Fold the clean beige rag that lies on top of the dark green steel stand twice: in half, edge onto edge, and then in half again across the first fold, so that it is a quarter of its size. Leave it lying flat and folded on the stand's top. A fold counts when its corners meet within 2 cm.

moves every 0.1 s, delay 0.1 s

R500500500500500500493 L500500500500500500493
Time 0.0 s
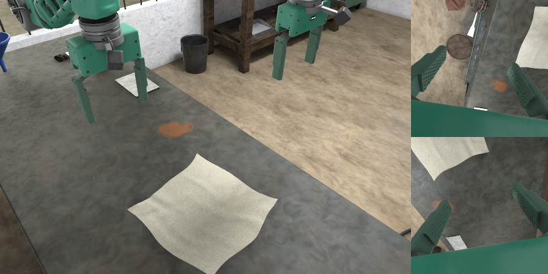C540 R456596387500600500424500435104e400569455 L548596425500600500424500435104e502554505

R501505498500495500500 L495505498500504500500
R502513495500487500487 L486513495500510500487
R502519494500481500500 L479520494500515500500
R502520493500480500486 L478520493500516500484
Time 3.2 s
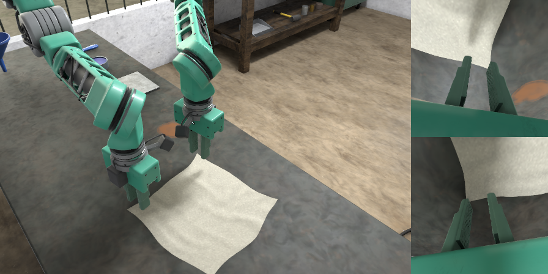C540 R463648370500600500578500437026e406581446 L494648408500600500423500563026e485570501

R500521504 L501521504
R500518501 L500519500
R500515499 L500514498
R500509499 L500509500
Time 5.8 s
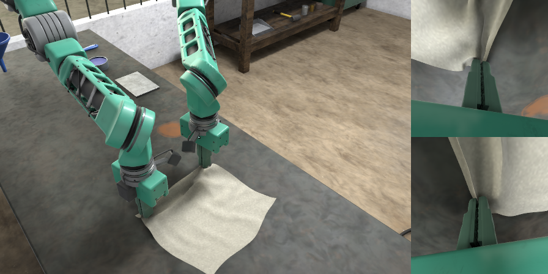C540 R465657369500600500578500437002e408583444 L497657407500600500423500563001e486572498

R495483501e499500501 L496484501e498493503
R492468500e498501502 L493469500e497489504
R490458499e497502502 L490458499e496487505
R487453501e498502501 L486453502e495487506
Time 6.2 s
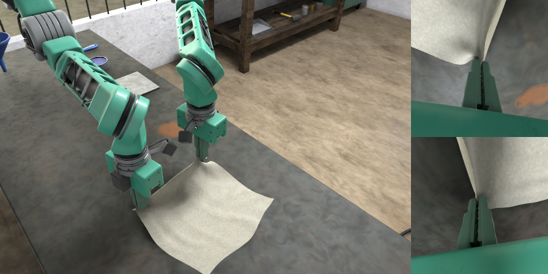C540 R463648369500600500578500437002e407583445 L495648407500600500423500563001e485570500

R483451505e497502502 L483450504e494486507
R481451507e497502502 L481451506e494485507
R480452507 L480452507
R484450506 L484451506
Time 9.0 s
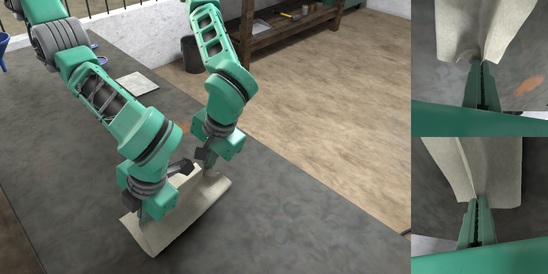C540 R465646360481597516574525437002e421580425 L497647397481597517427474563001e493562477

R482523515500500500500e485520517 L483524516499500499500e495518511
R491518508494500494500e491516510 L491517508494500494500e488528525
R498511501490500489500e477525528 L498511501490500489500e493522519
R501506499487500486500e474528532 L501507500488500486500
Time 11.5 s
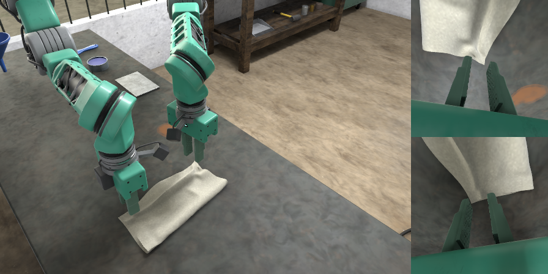C540 R459645365500600500558500418026e406592443 L491645403500600500424500565025e484581497

R503497497500520500500 L502497498
R503497497500520500500 L502497498
R503498497500520500500 L503498498
R503499498500519500500 L503498498
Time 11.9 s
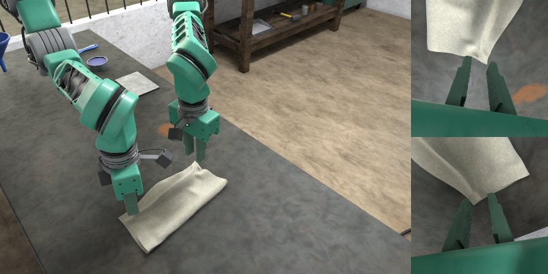C540 R460643364500600500532500405026e408592442 L492644402500600500424500565025e484580496

R503498497500519500500 L502498498
R503499497500519500500 L502498497
R503500497500520500500 L503499498
R503500498500520500500 L503498498
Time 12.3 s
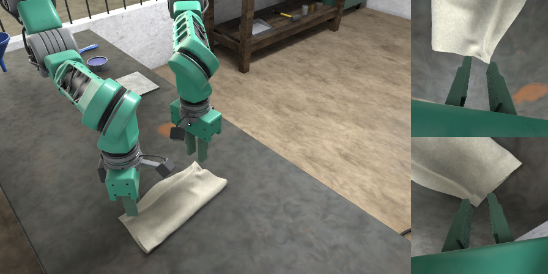C540 R461643363500600500504500400026e409591440 L493643401500600500424500565025e485579495

R503500497500520500500 L503498497
R503501498500520500500 L503498497
R503501497500519499500 L503498497
R503501498500519499500 L503498498
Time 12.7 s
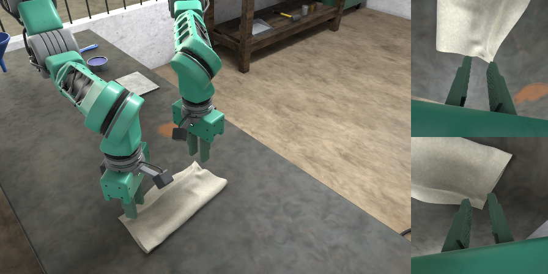C540 R463643361500600500472500404026e410592439 L494643400500600500424500565025e485578494

R502502498500520500500 L503498497
R502502497500520500500 L503499497
R502502497500519500500 L503499497
R501503498500518500500 L503500498
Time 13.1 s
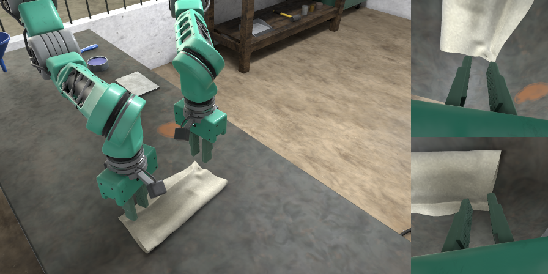C540 R464644361500600500449500414026e410592438 L495642399500600500424500565025e486577493

R501502499500512500500 L502500499
hold
R500500500
hold
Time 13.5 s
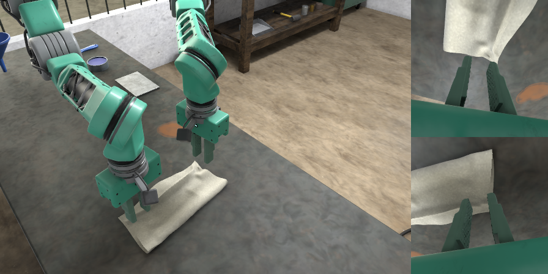C540 R464645360500600500435500424026e411592437 L496642398500600500424500565025e486577492

R500501500 L502499502500500500509
R499505501501501499500 L512493512498500501500
R497510502502503499500 L523487523497500503519
R497514503502503498500 L532484533496500504500
R498515502501502499500 L536482535496500504528
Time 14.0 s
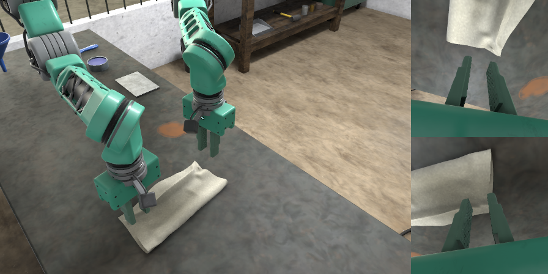C540 R463647360501600502433502425026e410592437 L501639403498600497424500565025e488580498

R498514500 L537480536496500505500
R499514500 L537479536496500505526
R500513500 L538480537496500504500
R500513500500500500494 L538480537496500504518
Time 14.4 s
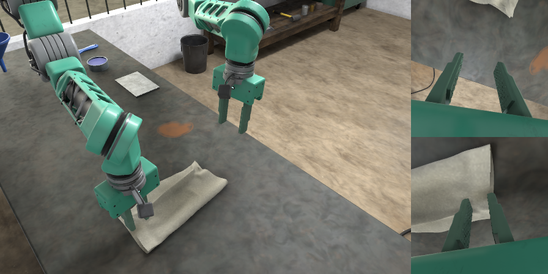C540 R463652361502600503432503427026e410593438 L516631418492599491424500565055e491584512

R501509500 L538481537496500504500
R501504501500500499487 L538480536496500505514
R501504503500500500500 L538480537496500505500
R500504503500500500490 L538480538496500504515e506492514
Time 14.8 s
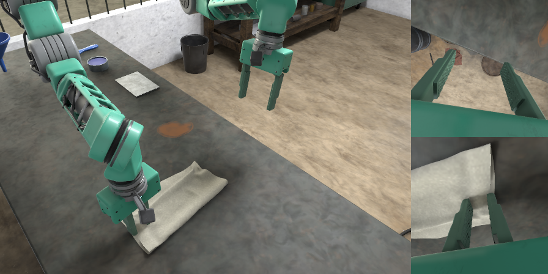C540 R463656360503600503432504427022e409594438 L531623433486598484424500565077e493584522

R501503502500500500493e500501501 L537481538496500504500e506489512
R501503502500500500494e500504501 L537480536496500504513
R503503504 L534483534497500504500
R503503504500500500495 L530484529497500503500
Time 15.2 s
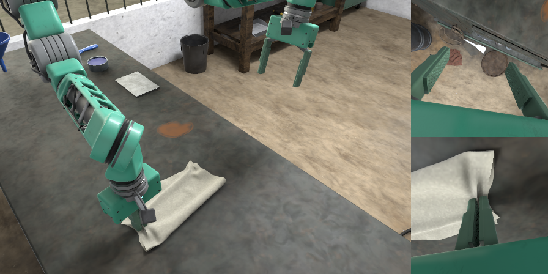C540 R464657361503600502432504427003e409594438 L546614448480595478424499565097e496581527

R503503505 L518491518
R502503505
R501503504
hold
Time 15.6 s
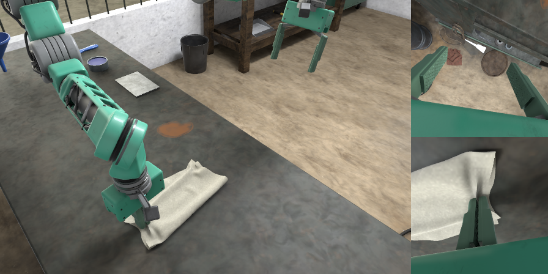C540 R465657362503600502432503427002e410595439 L554610456477594475424499565100e498578529

L500500501500500500500
hold
R500502502
R500498502499500502500
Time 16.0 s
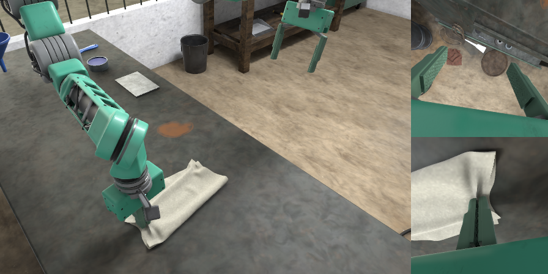C540 R465657363503600502432503427002e410595439 L554610456477594475424499565100e498578529

R500492502496500504500
R501488501495500505500
R500486500495500505500
R500492500497500504500
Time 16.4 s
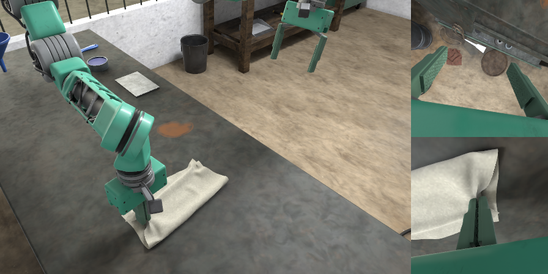C540 R465654363499600498432497427002e410595440 L554610456477594475424499565100e498578529

hold
hold
R500499499
hold
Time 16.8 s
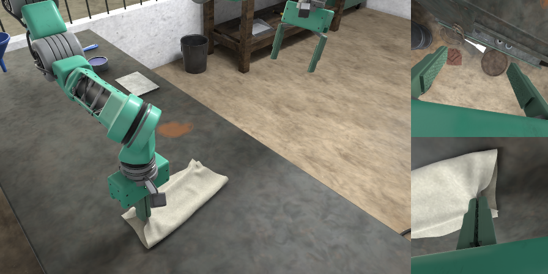C540 R465652363495600495432493427002e410595441 L554610456477594475424499565100e498578529

hold
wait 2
R499505500503500497500
R499509499506500494500
R498511499507500493500
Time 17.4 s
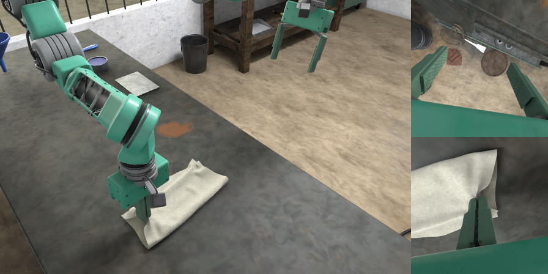C540 R465653363498600498432497427002e410594440 L555610456477594475424499565100e498578529

R499508499506500494510
R499504499
R499500498501500498521
R498499498
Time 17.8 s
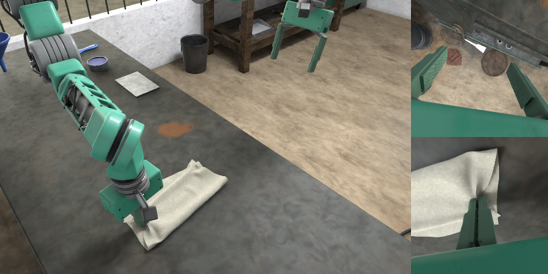C540 R464656363504600505432507427004e409594438 L554610456477594475424499565100e498578529

R497498497500500500521
R496498496
R496498495
R495498495500500501500
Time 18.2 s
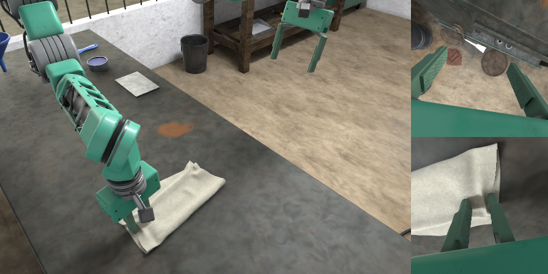C540 R463655361505600505432507427028e409594438 L554610456477594475424499565100e498578529

R496495496499500501500
R498490497497500502500
R500486500497500503500
R501486502497500503500
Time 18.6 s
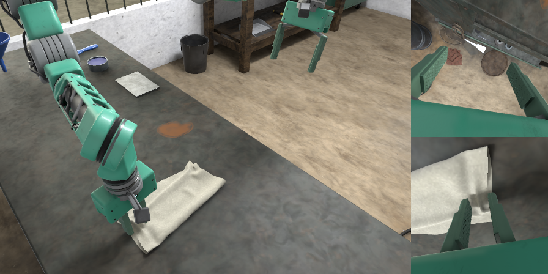C540 R462652360503600502432504427028e409594438 L554610456477594475424499565100e498578529

R502487502498500502500
R501493501
hold
R500500500
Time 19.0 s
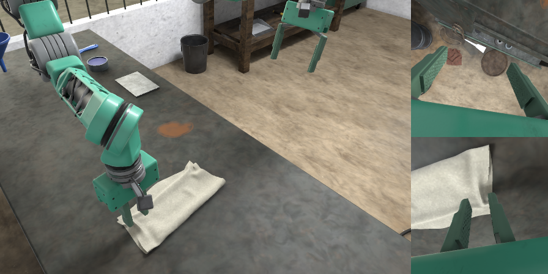C540 R462648360500600500432500427028e410593438 L554610456477594475424499565100e498578529

hold
R500501500
R501511500
R501520501
R501522502
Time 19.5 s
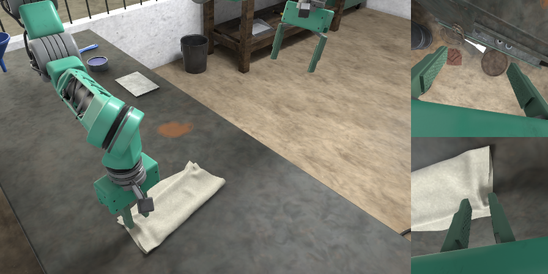C540 R463651360500600500432500427028e410594438 L554610456477594475424499565100e498578529

R501517501500500499500
R501510500
R499505501501500500497
hold
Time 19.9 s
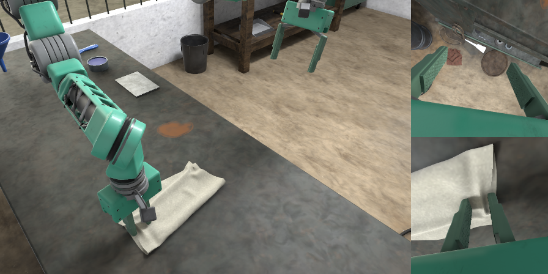C540 R463655360501600500432501427027e410594439 L554610456477594475424499565100e498578529

hold
R499505502500500500508
hold
hold
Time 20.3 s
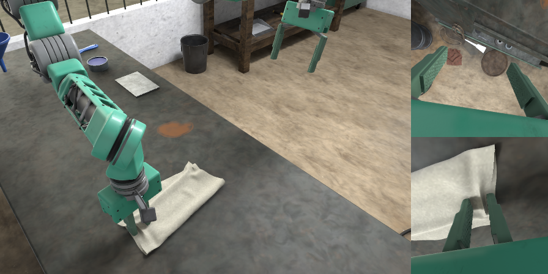C540 R463656360501600500432501427025e410594438 L554610456477594475424499565100e498578529

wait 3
R499505503501500500495
R499505504501500500490
R500505504
R500506504501500500490
R500505503500500500490
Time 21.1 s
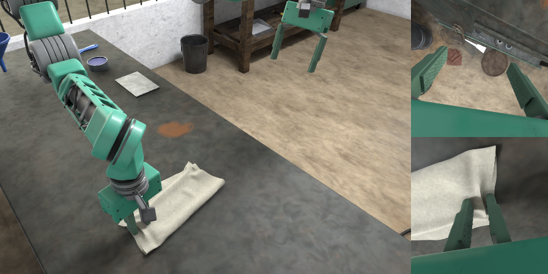C540 R463656360501600501432501427019e410594439 L554610456477594475424499565100e498578529

R500505503500500500493
R501504504
R502504505
R502505505
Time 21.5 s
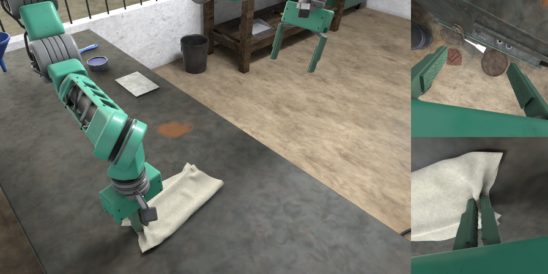C540 R464656361501600500432501427008e410595439 L554610456477594475424499565100e498578529

R502505506
R502505506
R502505507
hold
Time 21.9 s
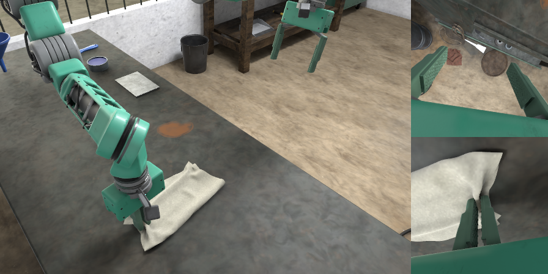C540 R465656362501600500432501427008e410595439 L554610456477594475424499565100e498578529

hold
hold
R501495504497500504500
R502484506493500508500
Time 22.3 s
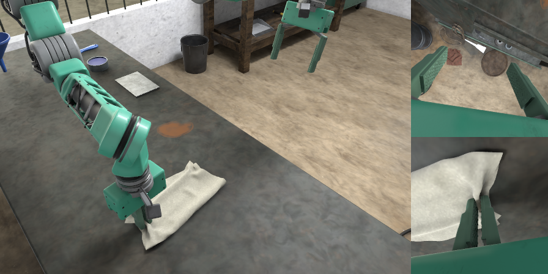C540 R465656362501600500432501427008e410595440 L554610456477594475424499565100e498578529

R505473506489500510500
R506471506488501512500
R508474509488502513500
R511478512488502513500
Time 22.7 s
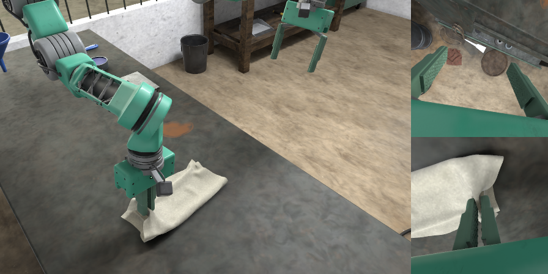C540 R467647365488598487433482428008e411595443 L554610456477594475424499565100e498578529

R514480514487501513500
R515482516487502513500
R516485517488502512500
R515488516489502511500
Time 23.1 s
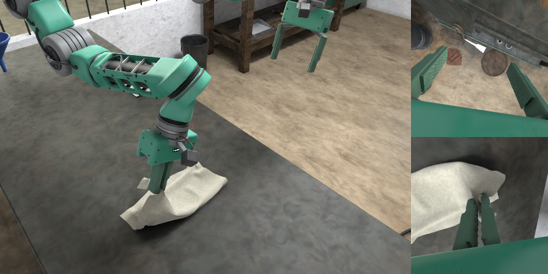C540 R472639371470590470436457436008e416593447 L554610456477594475424499565100e498578529

R510493510493501507500
hold
R499500500
hold
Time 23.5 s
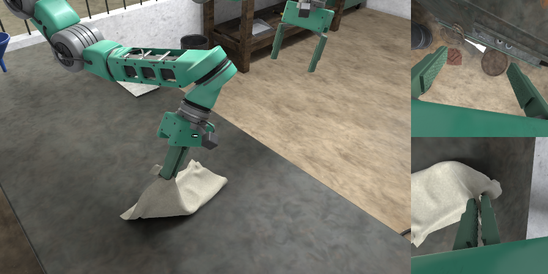C540 R476635375461583461440444442008e421592449 L555610456477594475424499565100e498578529

hold
hold
hold
hold
R495504494504499496500
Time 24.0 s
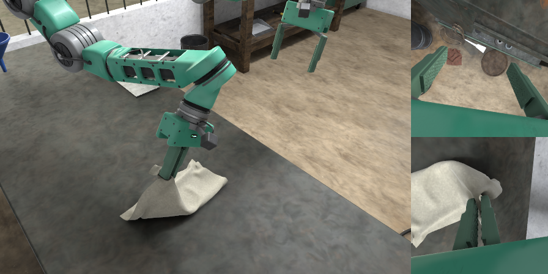C540 R476636375461583461440445442008e420592449 L554610456477594475424499565100e498578529

R489509487508499492500
R484513483511498490500
R485515484512498489500
R486517486512498488500
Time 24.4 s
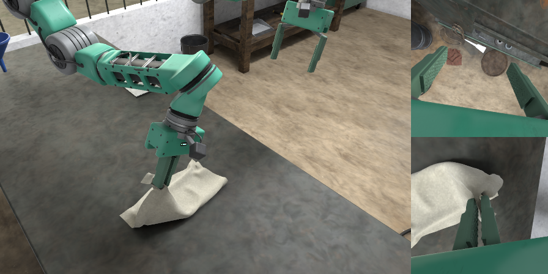C540 R472639371469590469437456436008e417593447 L554610456477594475424499565100e498578529

R488518487512499488500
R490520489512499487500
R492522491512499488500
R494522494510499490500
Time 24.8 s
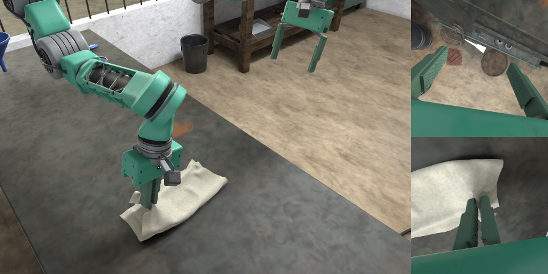C540 R467646365486598485433479429008e412594443 L554610456477594475424499565100e498578529

R496518495508499492500
R498511497505499494500
hold
hold
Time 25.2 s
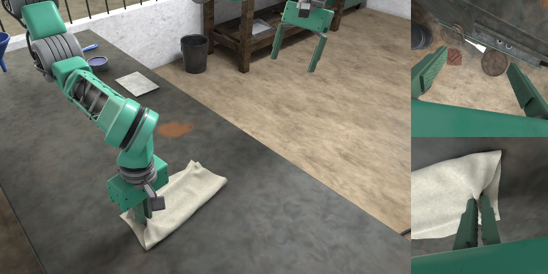C540 R465654363498600498432496427008e410595440 L554610456477594475424499565100e498578529

hold
hold
hold
R501503501501500500500
R501506502501500499500
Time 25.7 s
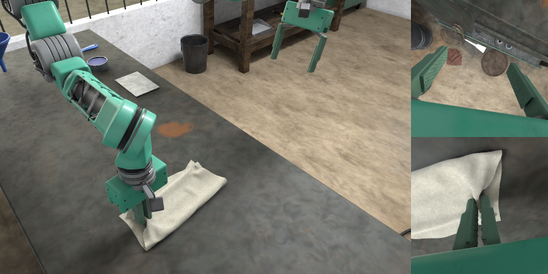C540 R465654363498600497432497427008e410595440 L554610456477594475424499565100e498578529

R501506502502500499500
R501504502502500499500
R503502502501500499500
R503501503
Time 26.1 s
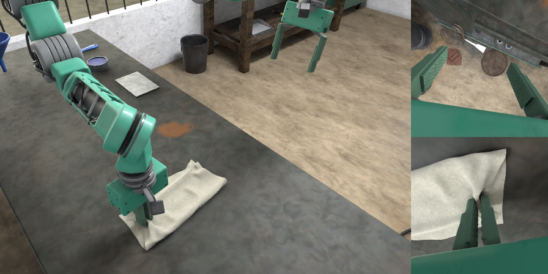C540 R466656364499600500432499427008e410595440 L554610456477594475424499565100e498578529

hold
hold
hold
R500499499502500498506 L488506489501500499497
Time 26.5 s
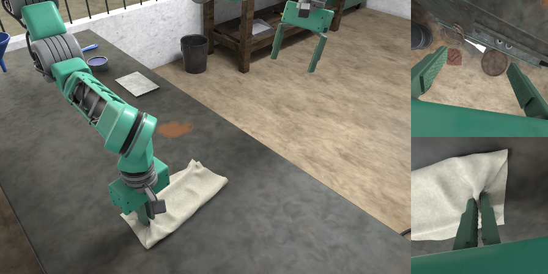C540 R466656365500600500432500427008e410595441 L554610456477594475424499565100e498578529

R499499499503500497516 L476512477503501498496
R497498497 L466516468504501497500
R497498497501500500523 L464516466504500496500
R498498497500500500500 L463517466504500496500
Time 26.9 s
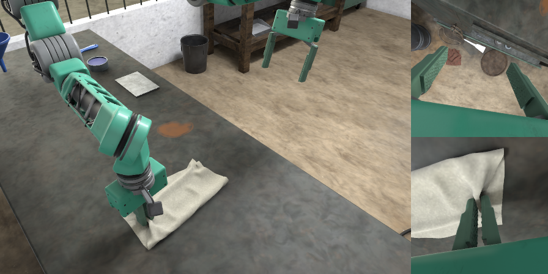C540 R466655364502600503432504427013e410595439 L544615446480596479425499566096e495582526

R496499497500500500513 L463517465503501496497
R496497497 L462517465503501496500
R497495497 L462518465504501496500
R498490497499500500500 L463517465504500496500
